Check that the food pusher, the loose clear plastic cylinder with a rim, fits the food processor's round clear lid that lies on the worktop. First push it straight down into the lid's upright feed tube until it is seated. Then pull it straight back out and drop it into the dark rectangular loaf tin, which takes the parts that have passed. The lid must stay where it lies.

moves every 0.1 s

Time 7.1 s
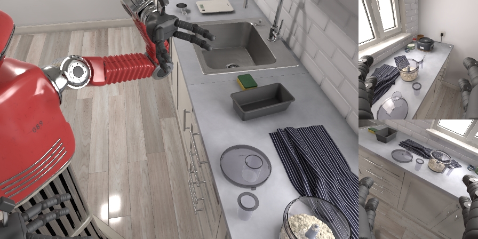C545 R445651322581538543555471422126t518426647i518574647m482574647r482426647e368704283 L504614423563523425423503436126t518574647i518426647m482426647r482574647e477675499

R499499500 L499499500
L501501499t500496500i500504500m500504500r500496500
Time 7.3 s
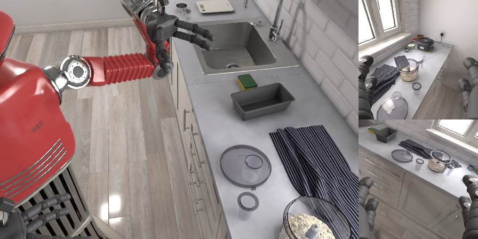C545 R445652322581538543555471422126t518426647i518574647m482574647r482426647e368704283 L504614423563523425423503436126t518574647i518426647m482426647r482574647e477675499

L503504497501500501500t500493500i500508500m500508500r500492500
L507510492503499503500t500490500i500510500m500510500r500490500
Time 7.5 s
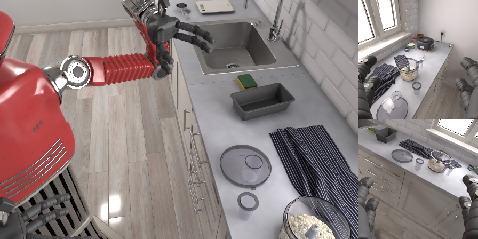C545 R445652322581538543555471422126t518426647i518574647m482574647r482426647e368704283 L505616422562524426423502436120t518568647i518432647m482432647r482568647e477675499

L511516487505499505500t500490500i500510500m500510500r500490500
L516523482507499507500t500491500i500510500m500510500r500490500
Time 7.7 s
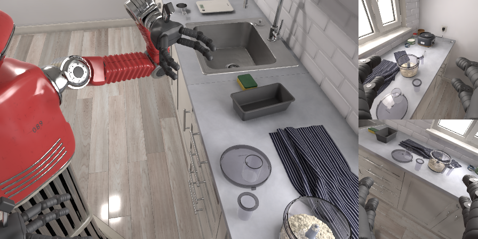C545 R445652322581538543555471422126t518426647i518574647m482574647r482426647e368704283 L508620418562530427423502436107t518561647i518439647m482439647r482561647e477674500

L520530478509498509500t500494500i500510500m500510500r500490500
L522534475510498510500t500495500i500511500m500511500r500489500
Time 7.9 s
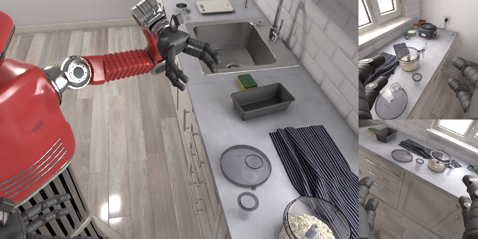C545 R445652322581539543555471422126t518426647i518574647m482574647r482426647e368704283 L513627414561539431424501435096t518557647i518445647m482445647r482555647e476672502

L523535473511498510500t500494500i500504500m500504500r500496500
L520530476509499509500t500493500i500504500m500504500r500496500
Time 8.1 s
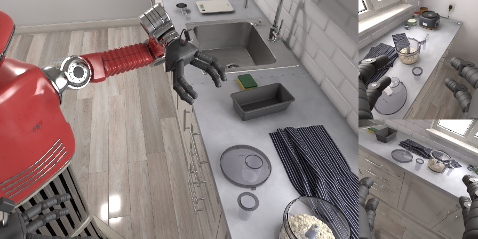C545 R445652322581539543555471422126t518426647i518574647m482574647r482426647e368704283 L518635408558549435425501434089t518553647i518449647m482449647r482552647e476665505

L517525481507499507500t500497500i500501500m500501500r500499500e501467505
L514520485506499506500t500495500i500517499m500517499r500483499e508484495
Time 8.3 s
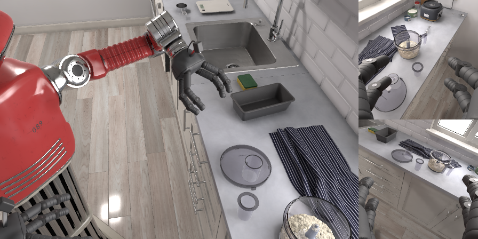C545 R445652322582538543555471422126t518426647i518574647m482574647r482426647e368704283 L521640405556555438426501433085t518551647i518450647m482450647r482550647e476657507

L513518486505499505500t500502500i500501500m500501500r500499500e515501483
L517524481506499507500t500499500i500499500m500499500r500501500e524516468
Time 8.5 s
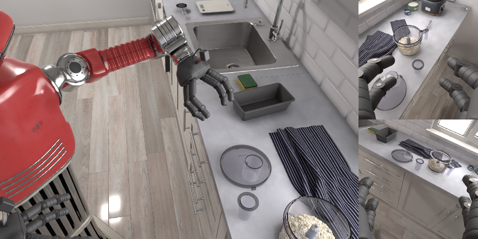C545 R445651322581539543555471422126t518426647i518574647m482574647r482426647e368704283 L524644402554559441426500432079t518551647i518456647m482456647r482544647e479657503

L521531476509499509500t500499500i500495500m500495500r500505500
L523535472511498510500t500497500i500498500m500498500r500502500
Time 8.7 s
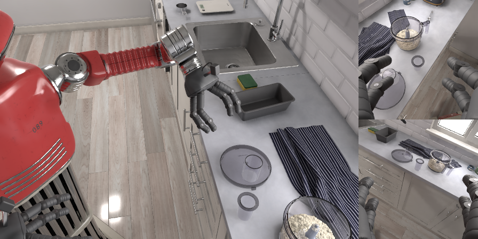C545 R445652322581539543555471422126t518426647i518574647m482574647r482426647e368704283 L529652396550567445427499432081t518549647i518453647m482453647r482547647e485662495

L524536471511498510500
L524536471511498510500
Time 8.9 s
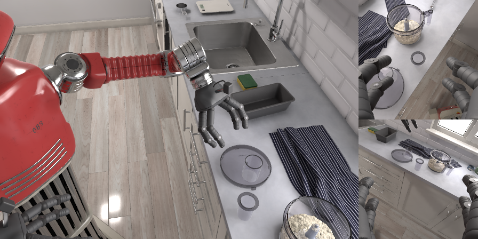C545 R445652322581539543555471422126t518426647i518574647m482574647r482426647e368704283 L534660390545575452428499431080t518548647i518452647m482452647r482548647e490665484

L524536473510498510500
L524536473510497510500
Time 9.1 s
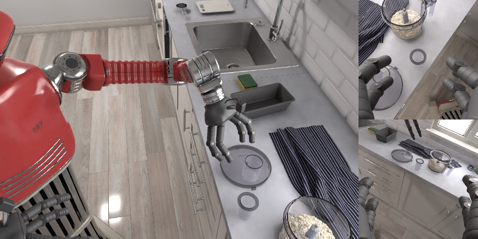C545 R445652322581539543555471422126t518426647i518574647m482574647r482426647e368704283 L539668385540581458429499430080t518548647i518452647m482452647r482548647e494667475

L524537473511497510500
L524538473512498511500
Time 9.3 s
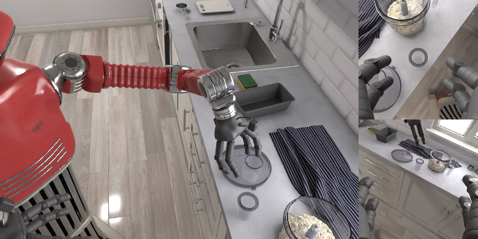C545 R445652322581539543555471422126t518426647i518574647m482574647r482426647e368704283 L544677379534588466430499428080t518548647i518452647m482452647r482548647e496668466

L523539474512498511500
L520539478509498509500
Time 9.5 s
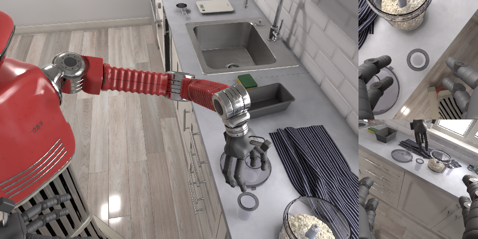C545 R445652322581539543555471422126t518426647i518574647m482574647r482426647e368704283 L548686374527593474431500428080t518548647i518452647m482452647r482548647e498668456

L517538482505499505500
L512534488
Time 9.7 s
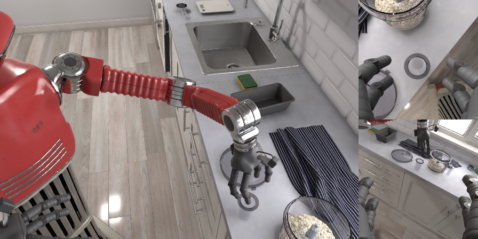C545 R445652322581539543555471422126t518426647i518574647m482574647r482426647e368704283 L552694371524594477431500427080t518548647i518452647m482452647r482548647e499669449

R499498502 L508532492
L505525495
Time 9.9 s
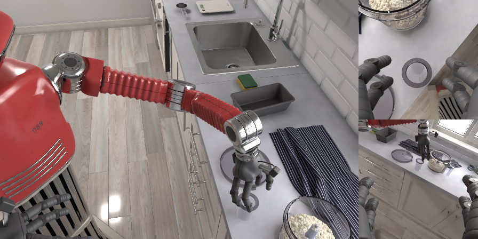C545 R445652322581539543555471422126t518426647i518574647m482574647r482426647e368704283 L553699369524594477431500427080t518548647i518452647m482452647r482548647e498672448

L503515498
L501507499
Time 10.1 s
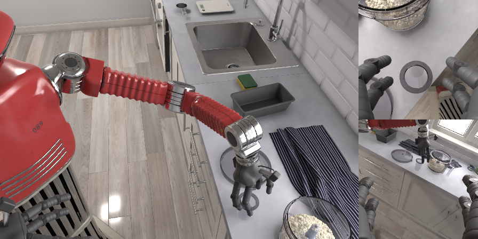C545 R445652322581539543555471422126t518426647i518574647m482574647r482426647e368704283 L554703368524594477431500427080t518548647i518452647m482452647r482548647e498673447

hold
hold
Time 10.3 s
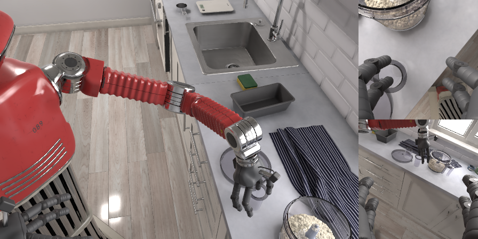C545 R445651322581539543555471422126t518426647i518574647m482574647r482426647e368704283 L554704368524594477431500427080t518548647i518452647m482452647r482548647e498673447

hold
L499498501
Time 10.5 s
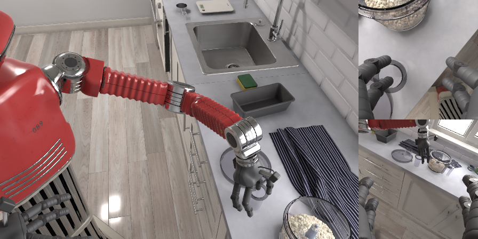C545 R445651322581539543555471422126t518426647i518574647m482574647r482426647e368704283 L554704368525594477431500427080t518548647i518452647m482452647r482548647e498673447

hold
L501498503500499500500
